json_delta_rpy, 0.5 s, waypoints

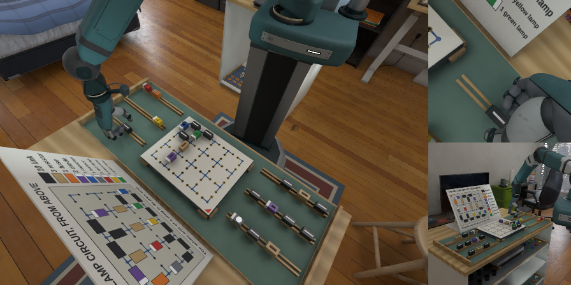R 501 -358 56, -60 10 -80, 79 -13 -60, 22, tips 15 37 124, 23 72 99, 5 75 105. Base. Camera 785 68 599, -53 -20 -83, -43 90 5

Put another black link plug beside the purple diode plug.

{"arm": {"position": {"x": -0.7, "y": 0.2, "z": -12.6}, "grip": 0.23, "thumb": {"thumb_x": 0.1, "thumb_y": -0.3, "thumb_z": 0.1}, "index": {"index_x": 0.0, "index_y": 0.5, "index_z": 0.0}, "middle": {"middle_x": 0.0, "middle_y": 0.1, "middle_z": -0.1}}, "base": {"forward": 0.1, "left": 0.0, "turn_left": 0.0}}
